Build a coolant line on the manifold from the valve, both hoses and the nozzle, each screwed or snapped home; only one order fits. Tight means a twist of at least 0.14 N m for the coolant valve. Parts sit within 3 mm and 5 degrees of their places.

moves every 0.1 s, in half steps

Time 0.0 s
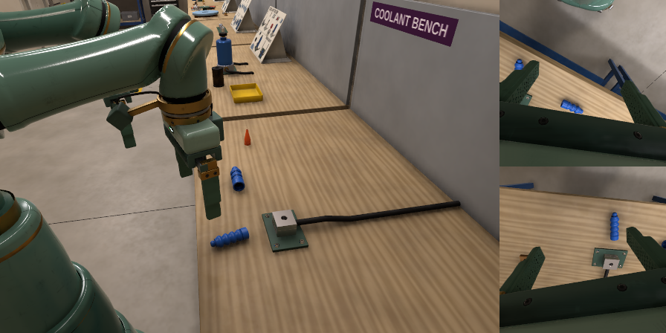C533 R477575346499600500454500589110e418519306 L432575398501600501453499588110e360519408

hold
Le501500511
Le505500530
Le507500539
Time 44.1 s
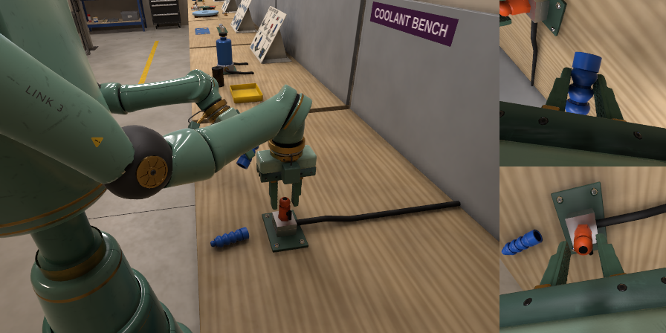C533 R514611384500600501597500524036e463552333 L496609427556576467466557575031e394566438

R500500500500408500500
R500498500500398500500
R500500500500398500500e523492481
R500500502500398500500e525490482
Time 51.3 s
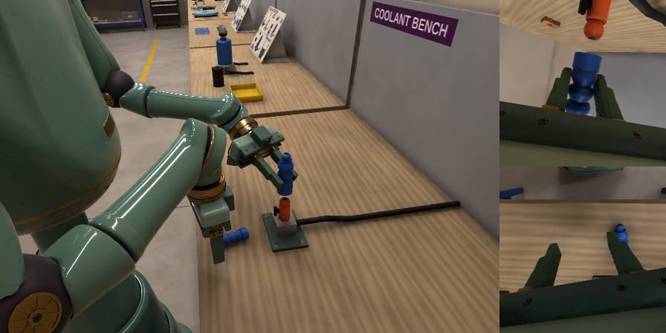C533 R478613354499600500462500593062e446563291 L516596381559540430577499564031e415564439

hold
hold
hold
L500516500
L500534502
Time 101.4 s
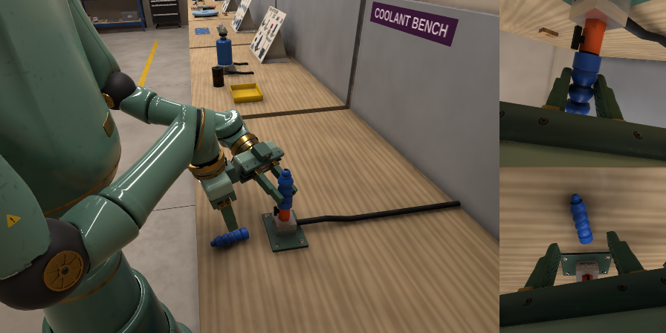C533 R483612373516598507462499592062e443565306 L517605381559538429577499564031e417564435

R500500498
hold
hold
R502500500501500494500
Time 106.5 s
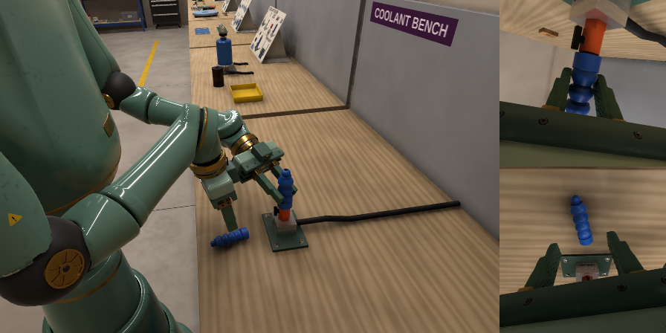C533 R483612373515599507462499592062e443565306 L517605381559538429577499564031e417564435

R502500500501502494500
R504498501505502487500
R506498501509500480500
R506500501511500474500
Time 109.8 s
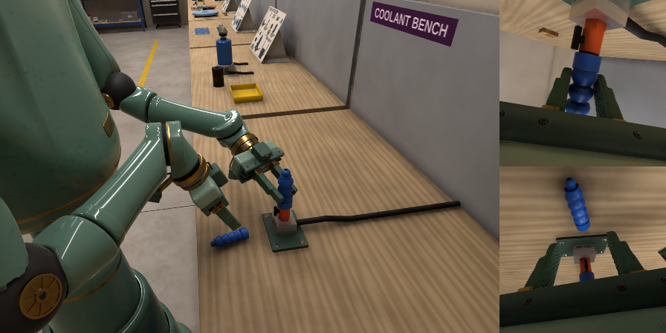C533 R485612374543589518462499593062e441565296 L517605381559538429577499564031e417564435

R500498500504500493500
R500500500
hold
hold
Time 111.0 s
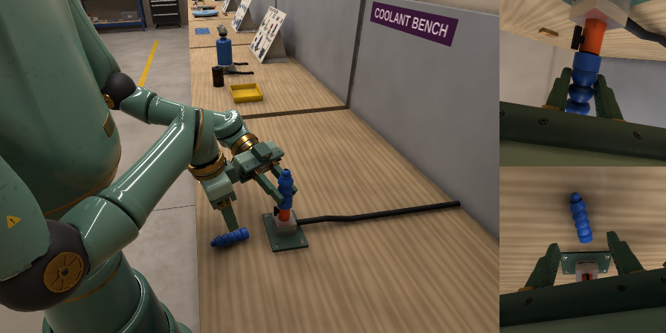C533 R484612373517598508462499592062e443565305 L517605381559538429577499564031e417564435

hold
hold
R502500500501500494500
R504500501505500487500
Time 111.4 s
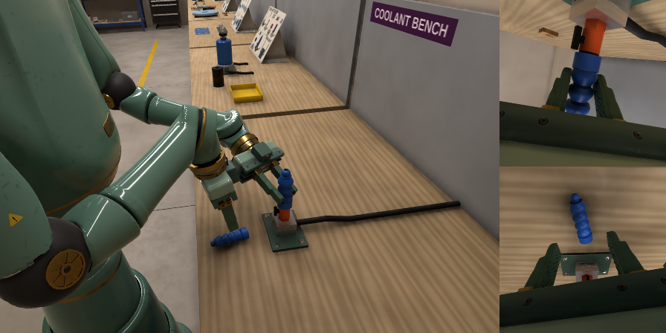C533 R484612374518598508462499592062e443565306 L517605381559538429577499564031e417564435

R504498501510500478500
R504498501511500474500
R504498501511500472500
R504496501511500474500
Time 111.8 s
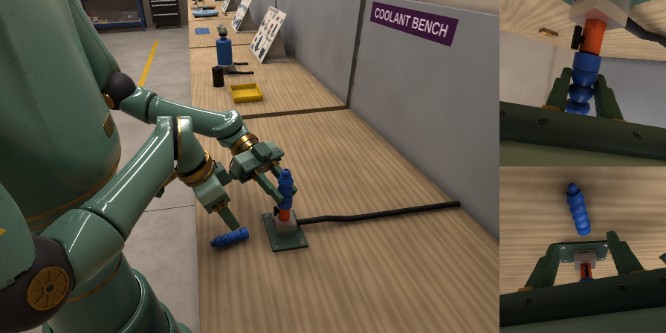C533 R485612374534593514462500592062e441565299 L517605381559538429577499564031e417564435

R504498501509500480500
R502498500508500485500
R500500500504500491500
R500500500
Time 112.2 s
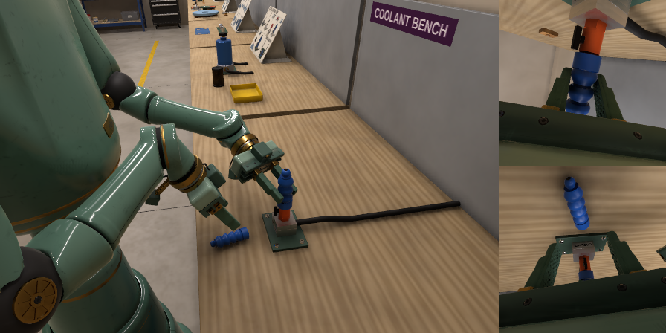C533 R485612374545587519462499592062e440565295 L517605381559538429577499564031e417564435

hold
hold
R500500498498500508500
R499502498494500515500
R499502498491500520500
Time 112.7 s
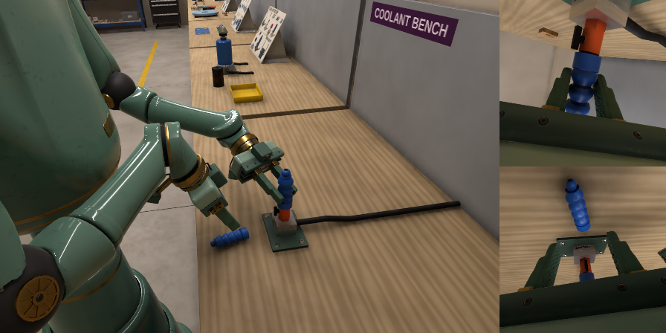C533 R485612374540590517462499593062e440565297 L517605381559538429577499564031e417564435

R499502498489500526500e511500530
R497502497489502528500e514498535
R496504499489500526500
R496502499490500522500
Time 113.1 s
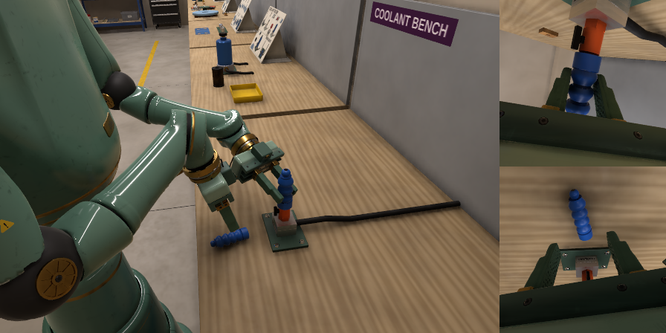C533 R484613373522597510462499593062e443565303 L517605381559538429577499564031e417564435

R496500499492500516500
hold
hold
hold
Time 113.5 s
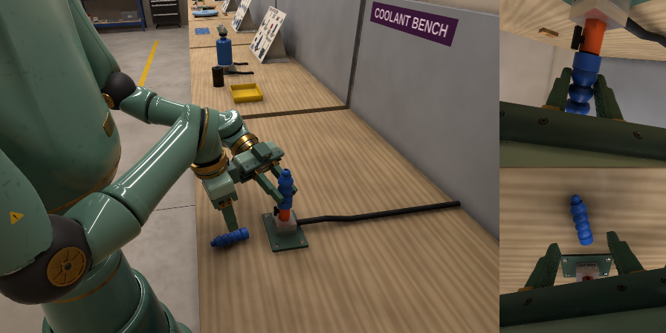C533 R484613373515599506462500593062e443565307 L517605381559538429577499564031e417564435

R502500499503500495500
R504498501505500487500
R504498501510500478500
R504498499511500474500
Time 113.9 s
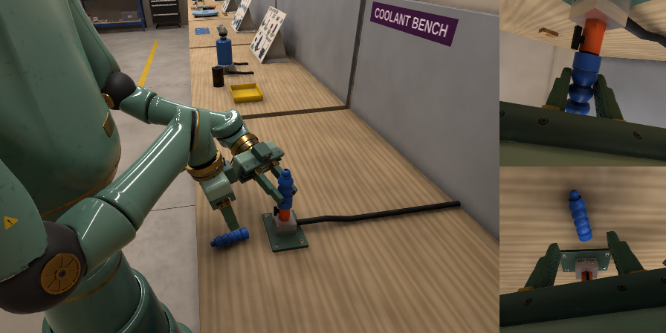C533 R484613374524597510462500593062e442565303 L517605381559538429577499564031e417564435

R506498501513500472500
R505496503513500472500
R504498501509500480500
R502498500506500485500
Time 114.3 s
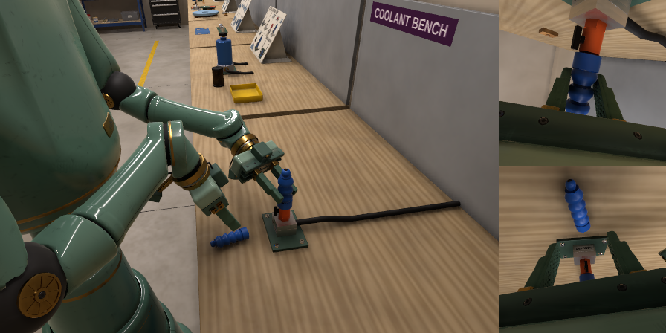C533 R485612374541589518462499593062e440565297 L517605381559538429577499564031e417564435

R502498500
hold
hold
hold
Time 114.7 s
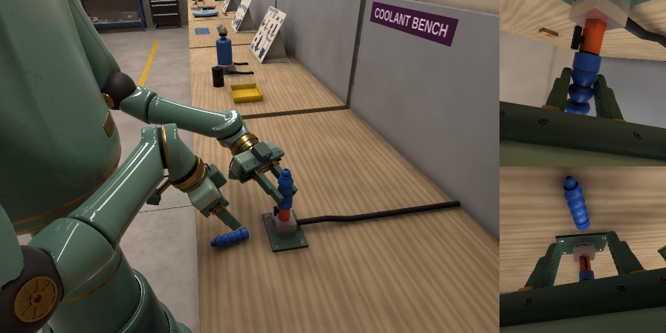C533 R485612374545588519462499593062e440565296 L517605381559538429577499564031e417564435

R498502500499500506500
R498502500495500513500
R499502498491500520500
R496502499489498526500e511500528
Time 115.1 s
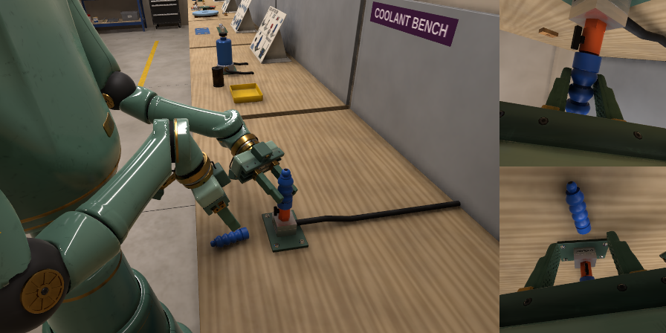C533 R485613374534593515462499593062e440565298 L517605381559538429577499564031e417564435

R495502497489500528500e512500532
R495500497489500526500e510500535
R496500499490500522500
R498500500492500515500
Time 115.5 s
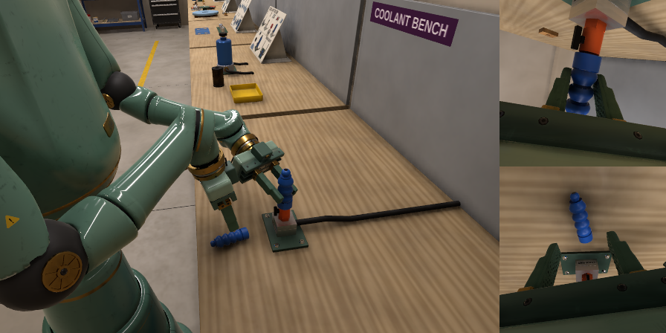C533 R484612374517598508462499593062e443565305 L517605381559538429577499564031e417564435

R498500500496500507500
hold
hold
R502500500503500495500
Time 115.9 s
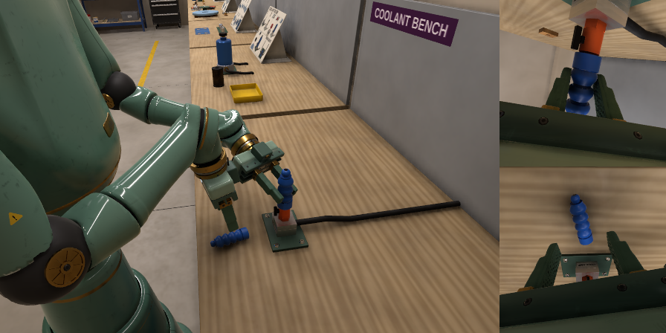C533 R484612374516599507462499593062e443565307 L517605381559538429577499564031e417564435

R502498500505500487500
R504498501509500480500
R506500501511500474500
R506498501511500472500
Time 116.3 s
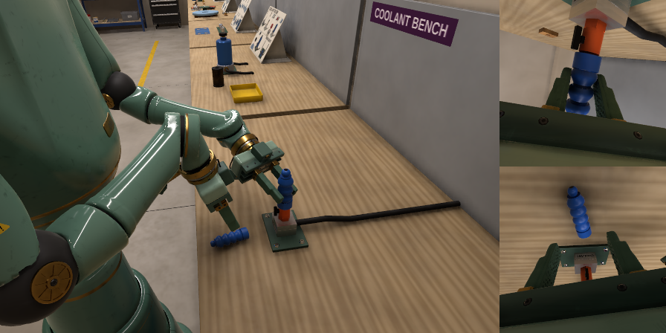C533 R485613374531594513462500593062e441565301 L517605381559538429577499564031e417564435

R504496501511500474500
R504496501510500478500
R502498500508500485500
R502500500504498493500
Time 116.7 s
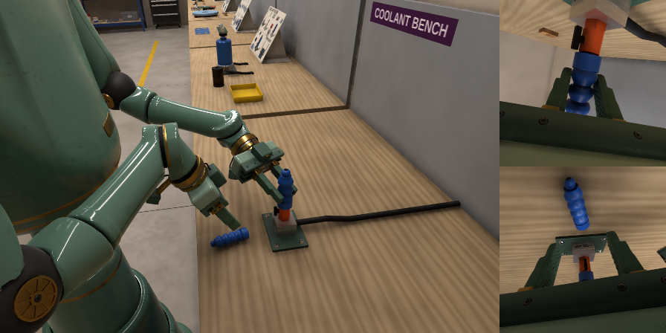C533 R485612374544588519462499593062e440565296 L517605381559538429577499564031e417564435

hold
hold
hold
R499500498497500505500
R499500498495502513500
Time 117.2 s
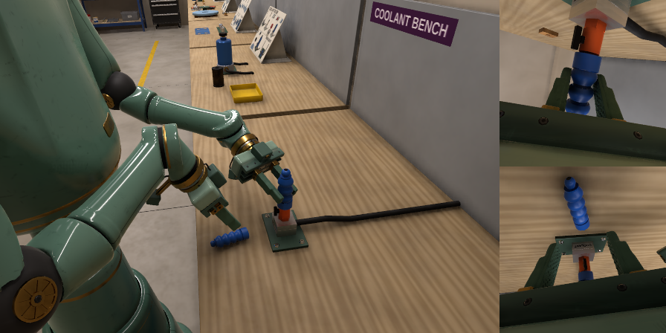C533 R485612374543588519461499592062e440565296 L517605381559538429577499564031e417564435

R499500498491502520500
R495502497489500526500e511500530
R495502497489500528500e512500532
R495500497489500526500e508500535
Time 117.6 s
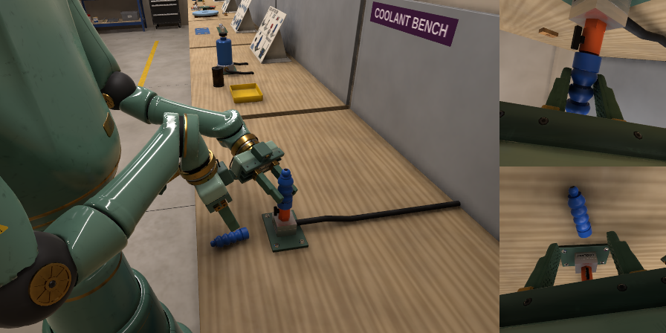C533 R484612373529595513462499593062e442565302 L517605381559538429577499564031e417564435

R496500499490500522500e504500532
R497500497492500516500e504500524
hold
R500500500
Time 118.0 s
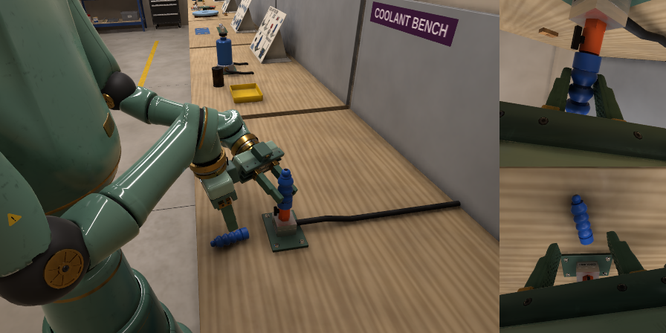C533 R483612373515599506462500593062e442565307 L517605381559538429577499564031e417564435

hold
R500500500
hold
R502500500503500495500
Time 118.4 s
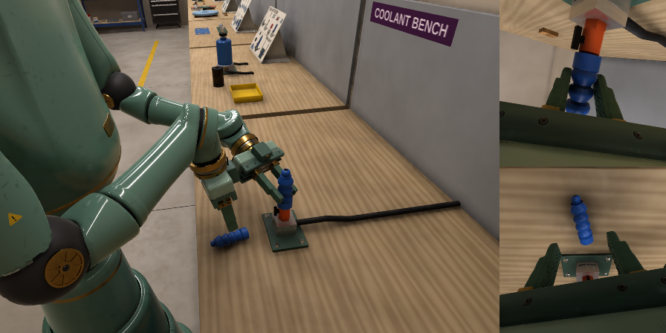C533 R484612373516599507462500593062e442565307 L517605381559538429577499564031e417564435

R504498501505500487500
R504498501509500480500
R506500501511500474500
R506500501513500472500
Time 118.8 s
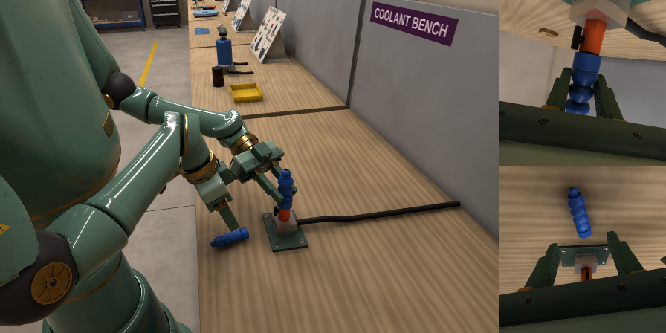C533 R484612374529595512462500593062e441565301 L517605381559538429577499564031e417564435

R506498501513500472500
R504498501510500478500
R503498503506500485500
R501498502504500493500
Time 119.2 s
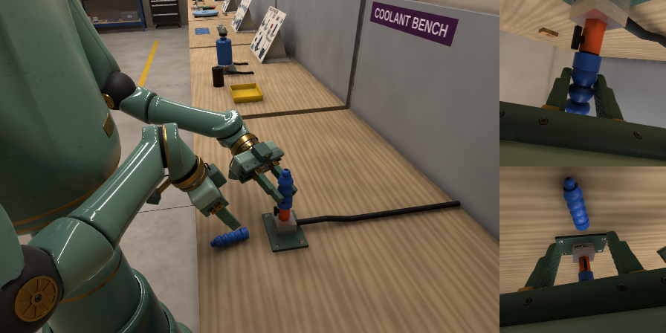C533 R485612374544588519462499593062e440565296 L517605381559538429577499564031e417564435

hold
hold
hold
R500502498497500505500
R499502498495500513500
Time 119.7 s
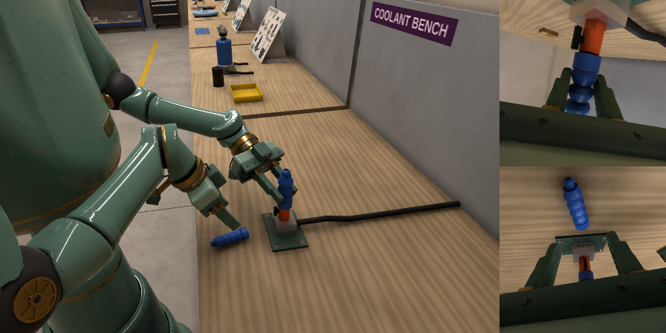C533 R485612374543588519462499593062e440565296 L517605381559538429577499564031e417564435

R497502495491500520500
R495502495489500526500e511500528
R497502495487500528500
R497502497487500528500
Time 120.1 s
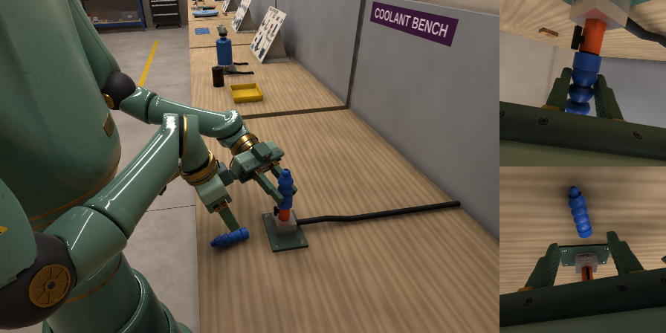C533 R484613373527596512462499593062e441565302 L517605381559538429577499564031e417564435

R497500497490500522500
R497498497494500515500
hold
R500500500499500504500
